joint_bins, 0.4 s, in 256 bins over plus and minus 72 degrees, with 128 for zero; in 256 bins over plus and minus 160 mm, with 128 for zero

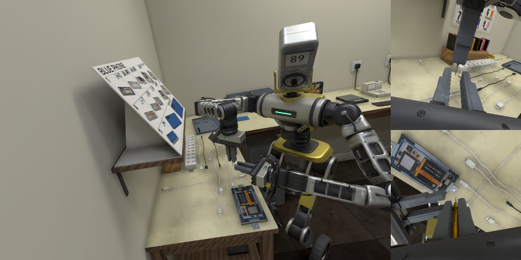R joints 100 19 -81 91 -80 102 60, 430 -38 170, -1 0 -100, 23 -97 0, 9. L joints 35 41 -46 115 113 -28 -55, 424 -11 140, 23 -97 0, -97 -23 0, 16. Torso joints 329. Base. Camera 899 425 612, -51 -75 -41, -77 62 -17

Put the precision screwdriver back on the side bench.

128 128 128 128 128 128 128 0 131 124 124 126 123 130 132 30 128 128 128 128
